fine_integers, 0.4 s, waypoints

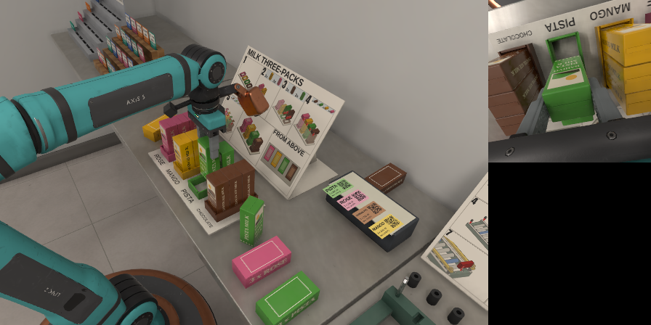R 390 96 141, 0 0 -100, -2 100 0, 48. Base. Camera 80 -555 694, 42 64 -64, 84 -54 0
39050,9642,14108,305,-31379,31,4789,0,0,0

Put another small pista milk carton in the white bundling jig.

39515,9555,13016,389,-31382,74,4387,16,-58,5
